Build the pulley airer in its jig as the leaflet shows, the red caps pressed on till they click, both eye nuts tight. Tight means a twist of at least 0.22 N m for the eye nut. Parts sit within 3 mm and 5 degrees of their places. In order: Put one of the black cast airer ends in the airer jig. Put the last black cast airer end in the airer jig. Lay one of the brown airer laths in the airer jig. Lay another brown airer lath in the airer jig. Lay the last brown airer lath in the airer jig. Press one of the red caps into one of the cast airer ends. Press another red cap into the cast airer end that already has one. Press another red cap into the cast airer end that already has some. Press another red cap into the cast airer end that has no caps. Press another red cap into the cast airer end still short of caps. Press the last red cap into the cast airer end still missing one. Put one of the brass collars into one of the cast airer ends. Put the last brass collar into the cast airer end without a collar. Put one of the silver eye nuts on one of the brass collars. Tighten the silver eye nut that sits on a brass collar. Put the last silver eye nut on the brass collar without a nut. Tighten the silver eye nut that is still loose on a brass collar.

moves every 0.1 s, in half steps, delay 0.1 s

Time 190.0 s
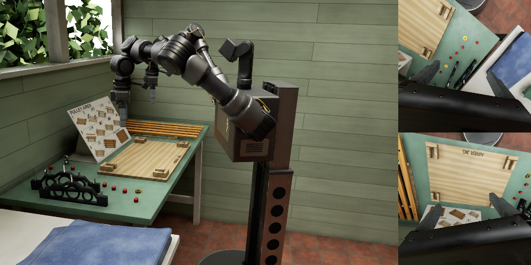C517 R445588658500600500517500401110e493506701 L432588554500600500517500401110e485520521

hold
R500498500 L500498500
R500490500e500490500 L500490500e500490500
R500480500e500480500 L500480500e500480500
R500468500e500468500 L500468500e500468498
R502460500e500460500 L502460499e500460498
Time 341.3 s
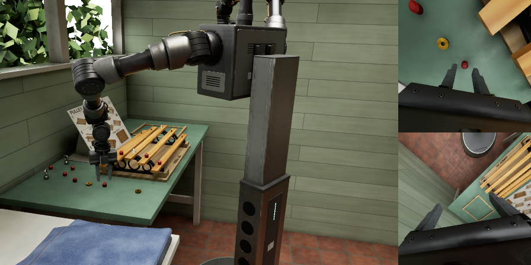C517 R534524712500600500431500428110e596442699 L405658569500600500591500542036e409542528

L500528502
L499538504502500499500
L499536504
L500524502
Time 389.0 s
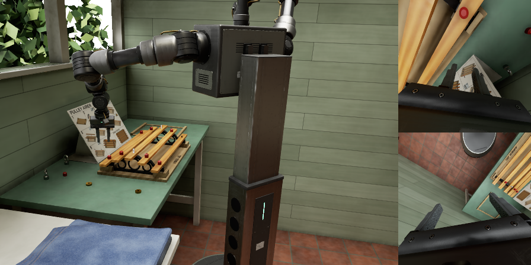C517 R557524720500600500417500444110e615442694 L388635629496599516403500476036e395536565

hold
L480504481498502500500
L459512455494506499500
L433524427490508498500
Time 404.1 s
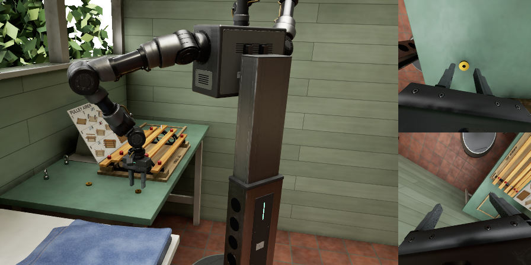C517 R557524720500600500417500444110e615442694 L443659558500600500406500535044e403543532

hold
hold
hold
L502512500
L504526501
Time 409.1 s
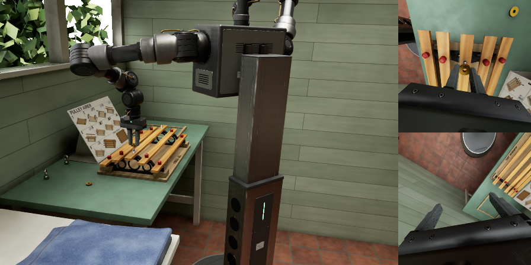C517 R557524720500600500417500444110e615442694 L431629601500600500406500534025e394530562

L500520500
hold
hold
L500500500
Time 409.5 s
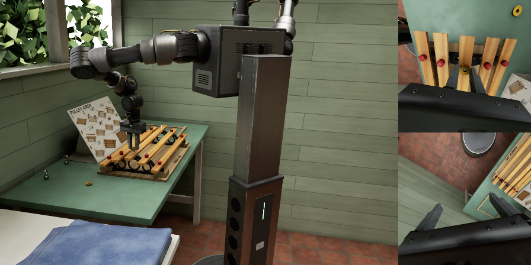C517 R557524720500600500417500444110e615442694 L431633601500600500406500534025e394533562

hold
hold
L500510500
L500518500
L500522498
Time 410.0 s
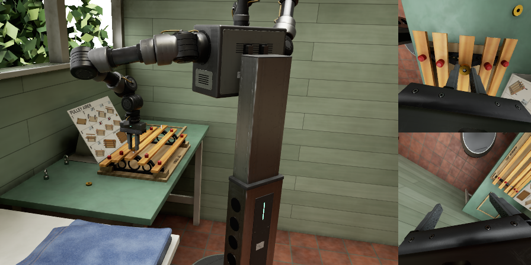C517 R557524720500600500417500444110e615442694 L431634601500600500406500534025e394533562

L500518498
L500512498
hold
hold
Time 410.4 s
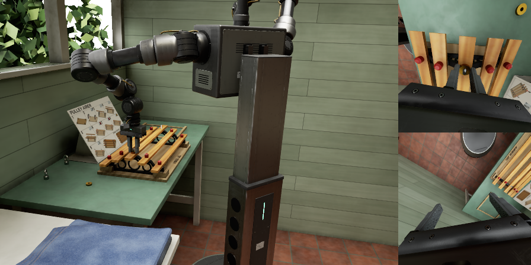C517 R557524720500600500417500444110e615442694 L431637600500600500406500534025e395535562

hold
L500500500
L500498500500500500517
hold
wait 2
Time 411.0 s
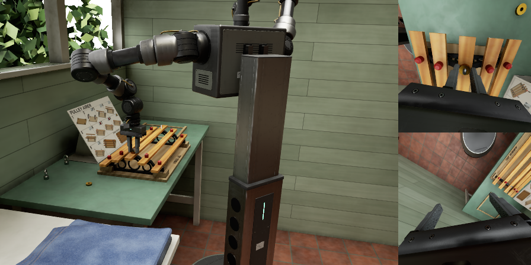C517 R557524720500600500417500444110e615442694 L431637600500600500406500534034e395535562

hold
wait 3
L500478500
L497458497
L484456490
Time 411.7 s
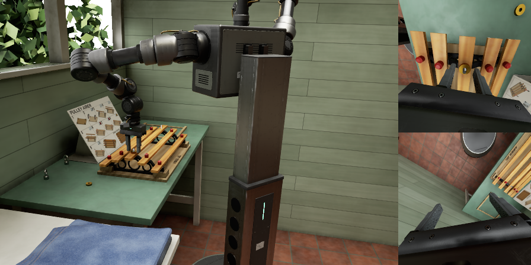C517 R557524720500600500417500444110e615442694 L431634600500600500406500534042e395535562

L469472476498502500500
L437490454
L409500433500502500503
L391514423
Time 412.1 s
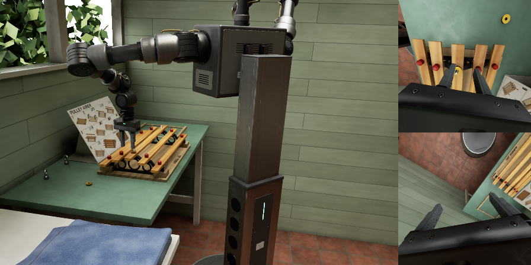C517 R557525720500600500417500444110e615442694 L423630595500600499406500535042e394530553

L387526420500502500500e522480407
L392546427e516488442
L400562437500500500500
L406580447500498502500
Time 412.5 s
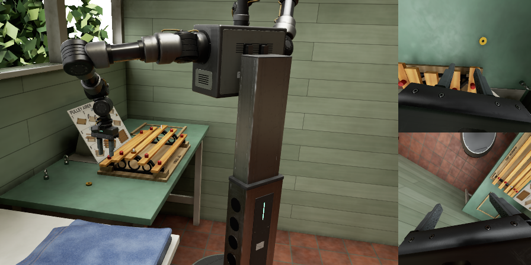C517 R557524720500600500417500444110e615442694 L402636580501600500407501536045e398526535

L416590455
L440590467
L466580480
L487556493
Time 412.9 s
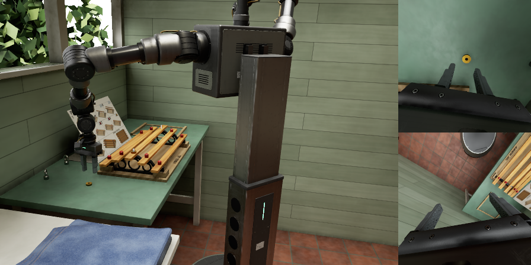C517 R557524720500600500417500444110e615442694 L387652572500600499406500535045e398531537

L499530498
L502512500
hold
L502504500500498500500
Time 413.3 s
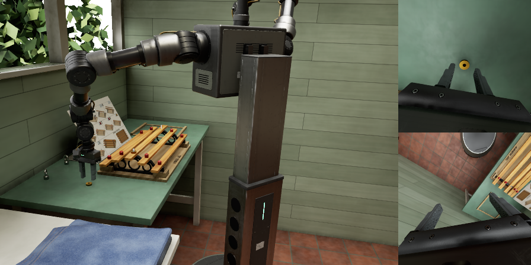C517 R557524720500600500417500444110e615442694 L387658572500600499406500535045e398536541

hold
hold
hold
hold
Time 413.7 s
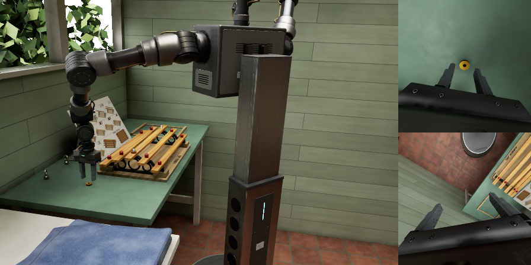C517 R557524720500600500417500444110e615442694 L387659572500600499406500534045e398536541

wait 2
L499514498
L499528498
L501534496
L500530498502500500500
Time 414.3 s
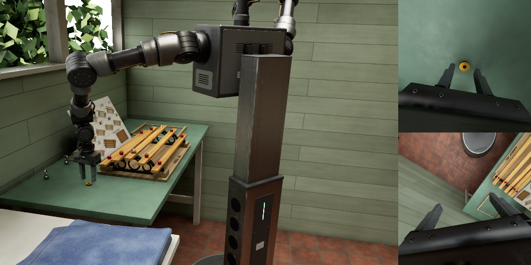C517 R557524720500600500417500444110e615442694 L387661571500600499406500534045e398538542

L500518498
L500508500
hold
L500500500500500500460
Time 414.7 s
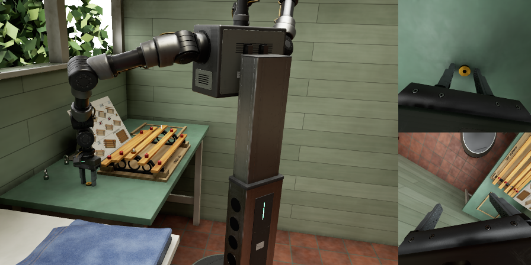C517 R557524720500600500417500444110e615442694 L387665571500600500406500534045e398541544

L500500500500500500460
L500500500500500500460
hold
L500498500500500500471
hold
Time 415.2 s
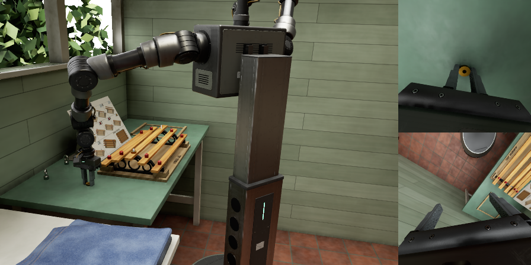C517 R557524720500600500417500444110e615442694 L387665571500600500406500534026e398541544

hold
L502500500
hold
hold
L500500500
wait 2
L500472502
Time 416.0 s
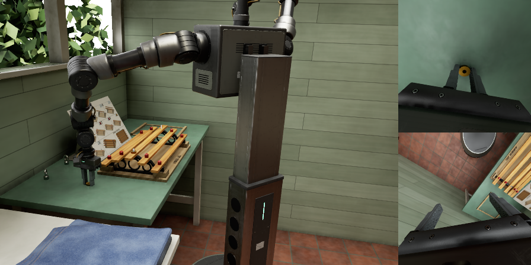C517 R557524720500600500417500444110e615442694 L387665571500600500406500534025e398541544

L502442511
L511414531e493444478
L522402555
L534404582
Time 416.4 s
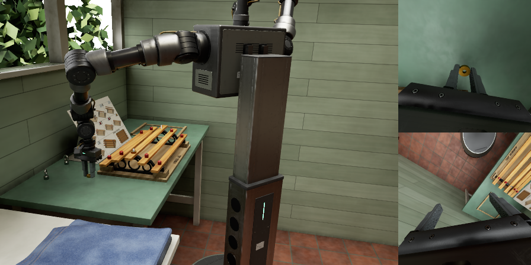C517 R557524720500600500417500444110e615442694 L388654575500600501406499534025e398535540

L540414600498502500500
L545424615
L544432619
L549444623
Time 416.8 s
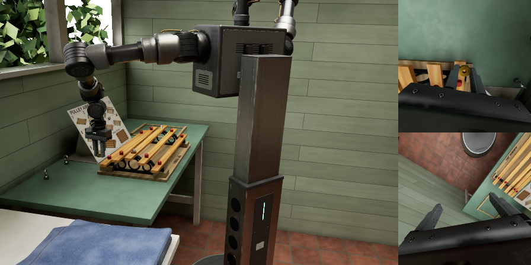C517 R557524720500600500417500444110e615442694 L395638594499600500406499535025e396529545

L554456626500498500500e488496610
L560468627e494496622
L562474628500498500500
L564482628
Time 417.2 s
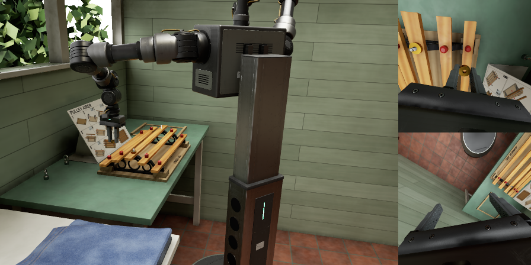C517 R557524720500600500417500444110e615442694 L406630617499600500406499534025e393528564

L564486630
L566488629
L568488629e540502635
L570492628
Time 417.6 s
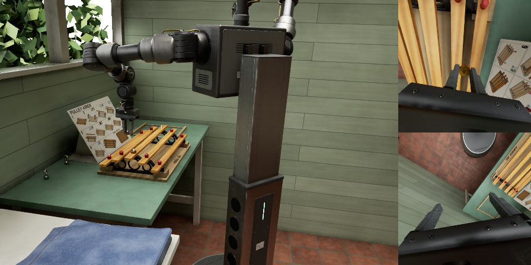C517 R557524720500600500417500444110e615442694 L418627642500600500406500534025e397529590

L572496630
L570498630
L567496625
L565496622
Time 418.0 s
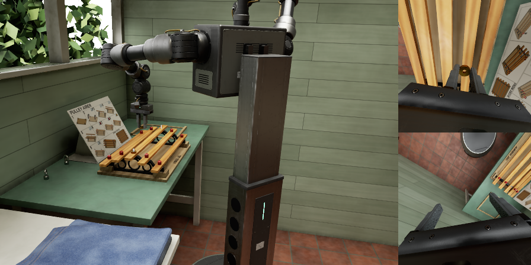C517 R557524720500600500417500444110e615442694 L431626667500600500406500534025e408531614

L566496620502502500500e592496606
L565494622
L564492620
L558494604
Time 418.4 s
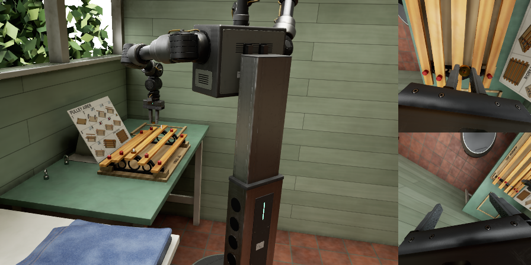C517 R557524720500600500417500444110e615442694 L444625690500600500406500535025e426531635

L550498586
L529502550
L511506521
L498508501
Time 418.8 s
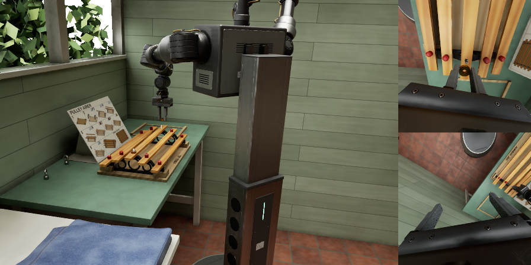C517 R557525720500600500417500444110e615442694 L453625705499600500406500535025e446532648

L497508497
hold
L500504500
hold
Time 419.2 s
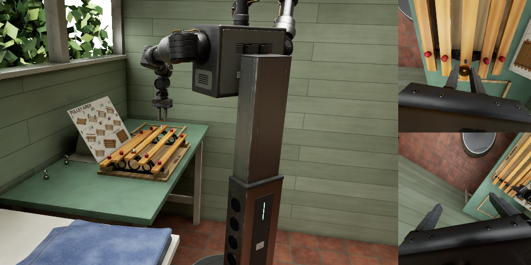C517 R556524720500600500417500444110e615442694 L452627704500600500406500535025e447533649

hold
L500500500
L498500500
hold
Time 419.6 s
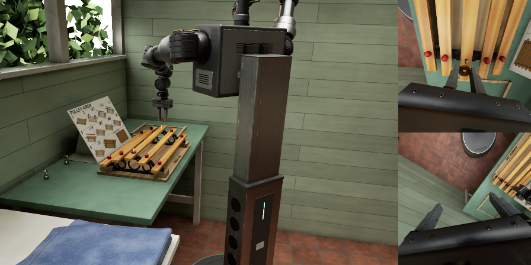C517 R557524720500600500417500444110e615442694 L452627705499600500406499535025e447533649

hold
hold
L495508495
L489516487
L489524487
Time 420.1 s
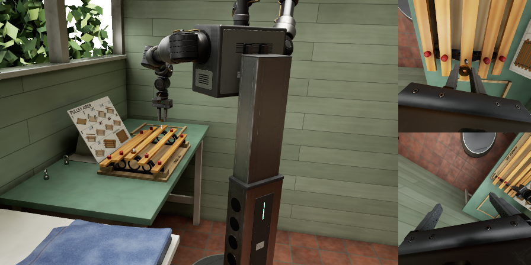C517 R557524720500600500417500444110e615442694 L452627705499600500406499535025e447534649

L495524495
L500524498
L502520500
hold
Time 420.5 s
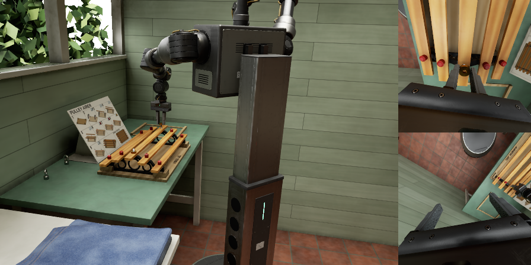C517 R557524720500600500417500444110e615442694 L451632703500600500406500535025e447537648

L500504500
hold
hold
hold
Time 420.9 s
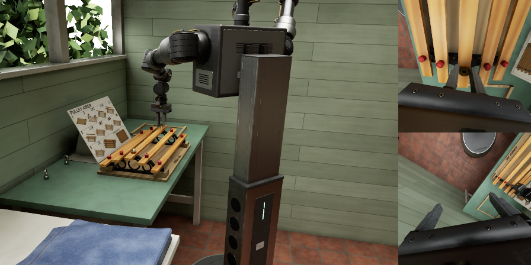C517 R557524720500600500417500444110e615442694 L451633703499600500406499535025e447538648

L500508500
L500518498
L500522498
L498518500
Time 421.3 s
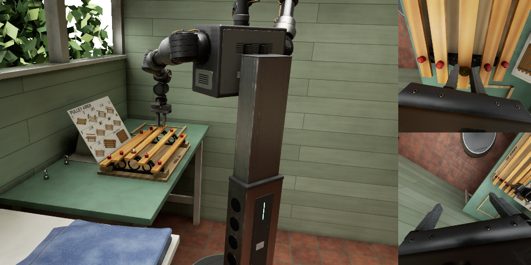C517 R557524720500600500417500444110e615442694 L451635703500600500406500535025e448539648

L498510500
hold
hold
L500502500498500500517
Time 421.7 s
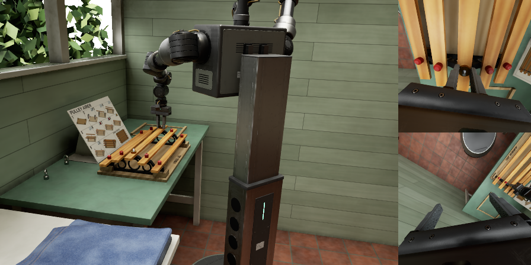C517 R557524720500600500417500444110e615442694 L451637703500600500406499535025e449540648

hold
hold
hold
hold
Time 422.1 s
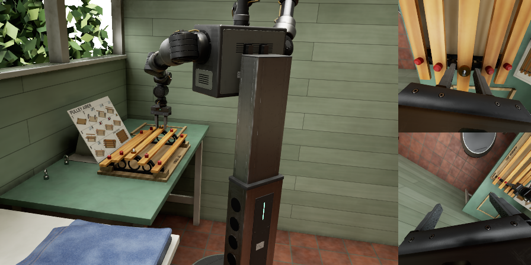C517 R557524720500600500417500444110e615442694 L451638703500600500406500535042e451541649

hold
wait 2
L500474500
L499454498500498500500
L489452485500488498500
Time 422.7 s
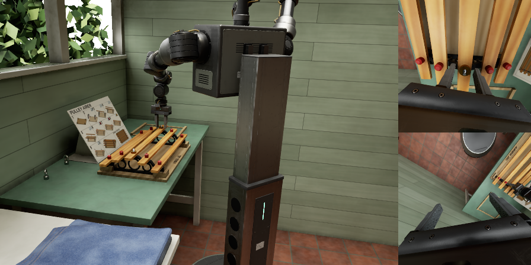C517 R557524720500600500417500444110e615442694 L451635703500600500406500535042e450540648

L474472463499478496500
L448488432498464491500e399492439
L426496404498454489503e374498408
L413500389499450485500
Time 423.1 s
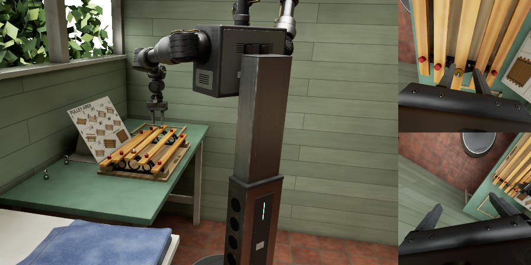C517 R557525720500600500417500444110e615442694 L445630695503600499402503518042e437536642

L408500386499450485500
L407500390500452484495
L410502392500454484500
L410500392502456484500
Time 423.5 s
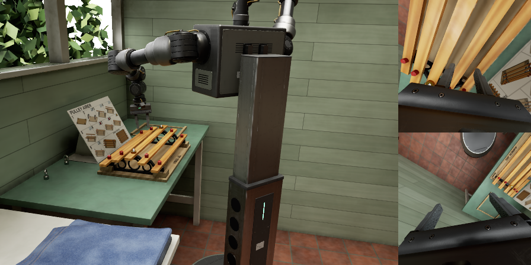C517 R556524720500600500417500444110e615442694 L427630674512599502402512486041e414537620

L412500393503458486500e434500369
L412502395505460487500e446492366
L410504392505460487500
L407502390505458487500
